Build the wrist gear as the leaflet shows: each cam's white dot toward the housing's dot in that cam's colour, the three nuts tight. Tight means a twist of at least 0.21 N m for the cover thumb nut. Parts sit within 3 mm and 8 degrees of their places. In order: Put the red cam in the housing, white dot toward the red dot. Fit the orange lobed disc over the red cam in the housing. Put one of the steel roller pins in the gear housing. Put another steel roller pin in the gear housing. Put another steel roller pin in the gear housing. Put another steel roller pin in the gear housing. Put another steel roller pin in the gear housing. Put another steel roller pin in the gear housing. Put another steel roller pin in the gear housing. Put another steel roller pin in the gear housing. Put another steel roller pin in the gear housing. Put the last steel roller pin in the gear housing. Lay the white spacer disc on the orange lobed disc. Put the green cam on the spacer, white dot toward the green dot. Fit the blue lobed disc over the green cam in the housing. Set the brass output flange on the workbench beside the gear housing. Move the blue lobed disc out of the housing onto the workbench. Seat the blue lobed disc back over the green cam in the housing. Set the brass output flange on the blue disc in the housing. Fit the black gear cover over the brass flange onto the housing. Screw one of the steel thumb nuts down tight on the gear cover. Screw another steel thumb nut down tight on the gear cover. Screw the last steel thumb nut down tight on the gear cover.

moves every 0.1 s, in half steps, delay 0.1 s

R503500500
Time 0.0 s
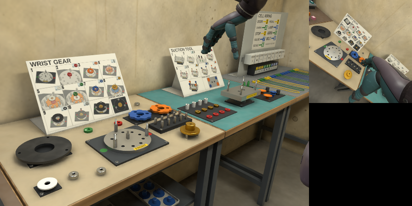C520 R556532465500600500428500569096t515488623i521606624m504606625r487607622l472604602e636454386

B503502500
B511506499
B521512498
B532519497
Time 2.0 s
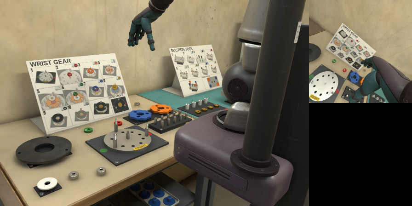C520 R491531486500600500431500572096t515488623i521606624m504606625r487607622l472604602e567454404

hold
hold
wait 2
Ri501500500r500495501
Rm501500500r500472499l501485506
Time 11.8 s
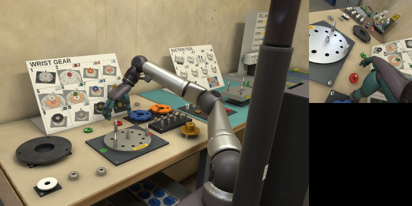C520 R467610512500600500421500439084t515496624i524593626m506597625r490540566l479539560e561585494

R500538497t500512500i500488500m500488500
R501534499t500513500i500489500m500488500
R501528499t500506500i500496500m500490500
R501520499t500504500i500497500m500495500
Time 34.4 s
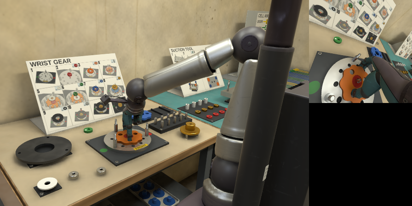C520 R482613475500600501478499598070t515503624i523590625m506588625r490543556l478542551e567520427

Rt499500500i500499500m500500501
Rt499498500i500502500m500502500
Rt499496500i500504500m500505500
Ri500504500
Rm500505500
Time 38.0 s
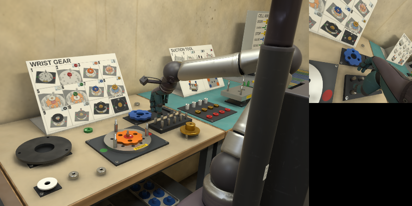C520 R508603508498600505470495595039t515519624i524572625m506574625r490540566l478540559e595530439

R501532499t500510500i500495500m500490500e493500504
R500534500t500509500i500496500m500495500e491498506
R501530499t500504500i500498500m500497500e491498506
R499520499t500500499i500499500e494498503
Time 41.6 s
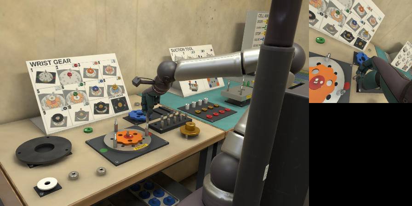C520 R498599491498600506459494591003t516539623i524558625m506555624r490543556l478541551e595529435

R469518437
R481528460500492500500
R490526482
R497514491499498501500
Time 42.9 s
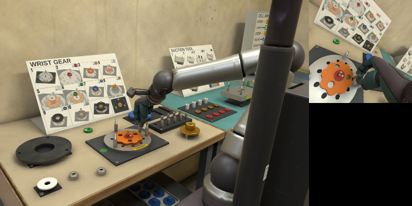C520 R493604480494600508454491588003t516539623i524558625m506555624r490543556l478541551e593528433

R500512500
R500514500
R501514499
R501514499
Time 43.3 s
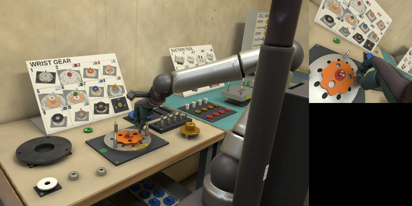C520 R493606480494600508454491588003t516539623i524558625m506555624r490543556l478541551e592527432

R501512499
R500512500
R500512500
hold
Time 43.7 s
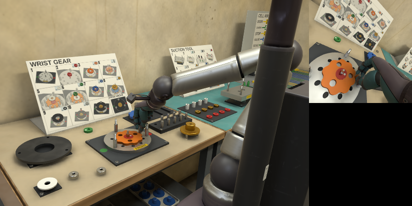C520 R493609480494600508454491588003t516539623i524558625m506555624r490543556l478541551e591526432

R501504499
hold
hold
hold
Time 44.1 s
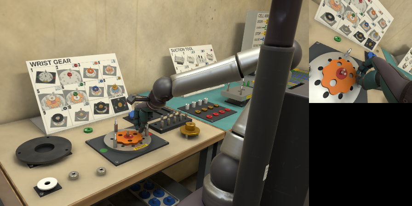C520 R493609480494600508454490588003t516539623i524559625m506555624r490543556l478541551e590526431

Rt500505498i499497499m500498499
Rt500499500i500499500m500499500
Rt500498500i500502500m500502500
Rt500496500i500504500m500504500
hold
Rt500498500
Rt500498500i500499500m500503500r500500503l500500502
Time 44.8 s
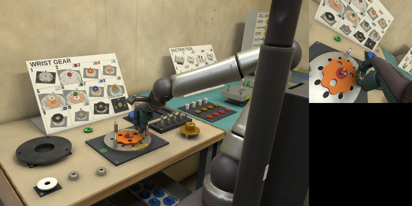C520 R493610480494600508454491588010t515535623i524562625m506559624r490543556l478541551e590526431

Rt500498500i500499500r500499504l500499503
R500498500t500497501m500503501r500498507l501498506
Ri500501500
R500490500r500500504l500500503
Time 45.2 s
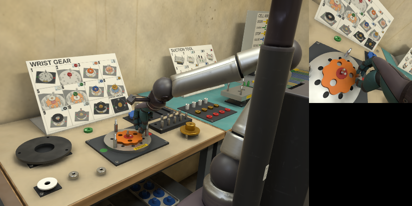C520 R493610480494600508454491588014t515532624i524561625m506562625r490541561l478540555e590526431

R501476499r500500502l500500502
R503452500r500500502l500500502
R503430500e541528533
R517426514r500500502e555540544
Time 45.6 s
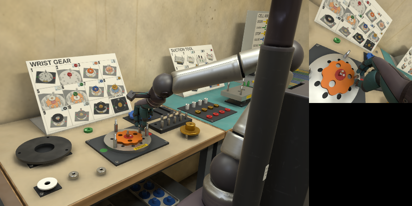C520 R493605480494600508454490588016t515532624i524562625m506562625r490541565l478539559e592527432

R542442540499500499500r500499501e565548543
R569464567
R584484583497500497500
R587498583497500497500
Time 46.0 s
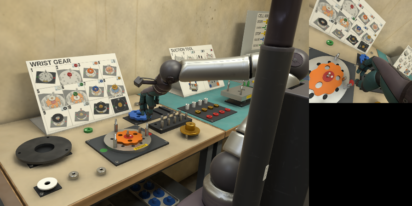C520 R500596487495600507454491588016t515532624i524562625m506562625r490540566l478539559e602534439

R583514579499500496500
R567530563499500496500
R543546541
R522548520
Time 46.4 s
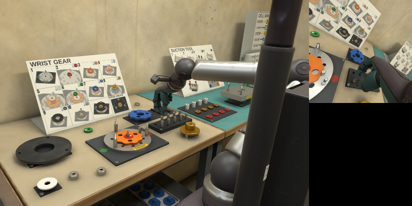C520 R513598499497600506454493588016t515532624i524562625m506562625r490540566l478539559e612542441

hold
hold
hold
hold
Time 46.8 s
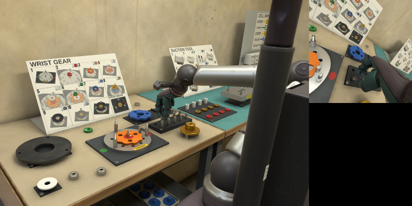C520 R515604501497600506454494588016t515532624i524562625m506562625r490540566l478539559e613543441

hold
R500500500
R500510500
R500526500e498504510
R500536500
R500534500
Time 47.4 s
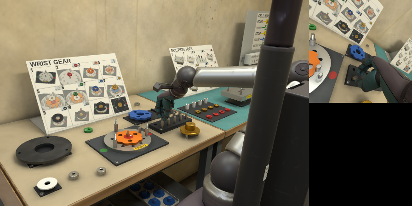C520 R515606501497600506454494588016t515532624i524562625m506562625r490540566l478539559e613543441

R500526500
R501514499500500500500
hold
hold
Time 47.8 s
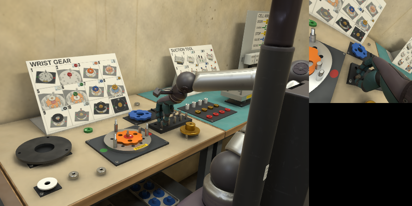C520 R515610501497600506454494588016t515532624i524562625m506562625r490540566l478539559e612543443

hold
Rt500505500i500496500m500495500
hold
Rt500505500i500496500m500495500
Rt500505500i500496500m500495500
Rt500501500i500495500m500495500
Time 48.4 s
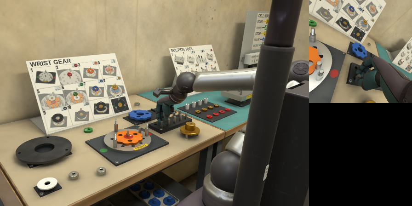C520 R515610501497600505454494588008t515536625i524559625m506558625r490540566l478539559e612543443

Rt500499500i499500500m500495500
Rt500504498i499499499m500499499
Rt501511497i499498499m500499499r500500499l501500499
Rt501514496i499495499m500498498r500500497l501500497
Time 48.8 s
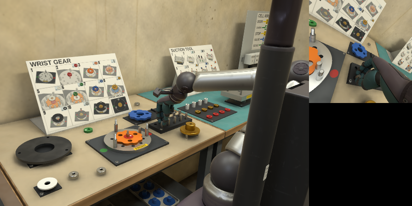C520 R515610501497600505454494588006t515535625i523558625m506553626r490540566l478539559e612543443

Rt501510497
Rt500507498i499493498r500500497
Rr500500497l500500498
R500496500i499493497l500500498
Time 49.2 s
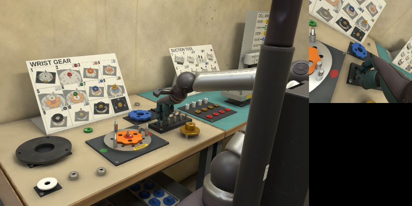C520 R515610501497600505454494588003t515539624i524559626m506554625r490540563l479540556e612543443

R500482500r500500497l500501498
R497462497500498500500
R487440490500494500500t502508497r500501497l500501498
R472428480500488500500
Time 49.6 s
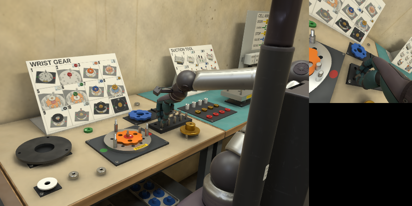C520 R515608501497600505454494588002t514538624i524558625m506554625r490540560l479540554e612543442

R445440461500484500500
R420462444500482500500t502508498r500501499l500501498e459482524
R402482431500480500500
R393492426500480500500
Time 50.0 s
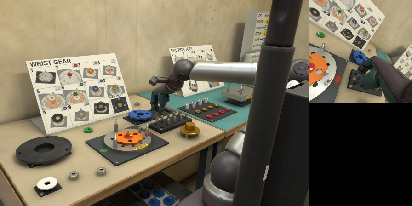C520 R507598496497600505447494585002t515538624i524558625m506554625r490541558l478541552e610542443

R392498424500480500500r499501499
R392500424500480500500
R393500426500480500500e415468516
R395498427499480501500t503509497i498493498r500501499
